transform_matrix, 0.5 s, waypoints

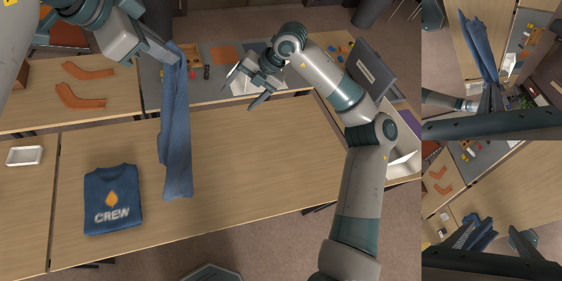R 671 -338 669, 22 26 -94, -73 -60 -34, 100. L 637 -105 946, 15 -62 -77, 98 1 19, 3. Base. Camera 281 13 1253, 41 -28 -86, -46 -89 7
right matrix: 0.648 -0.728 0.224 0.671 -0.760 -0.597 0.257 -0.338 -0.054 -0.336 -0.940 0.669; gripper: 0.100
left matrix: 0.115 0.981 0.154 0.637 0.785 0.005 -0.620 -0.105 -0.609 0.192 -0.769 0.946; gripper: 0.003
base: 0.000 0.000 0.000

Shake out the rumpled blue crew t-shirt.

right matrix: 0.604 -0.778 0.171 0.660 -0.769 -0.513 0.382 -0.391 -0.209 -0.362 -0.908 0.684
left matrix: 0.116 0.981 0.155 0.636 0.784 0.005 -0.621 -0.105 -0.610 0.194 -0.768 0.947
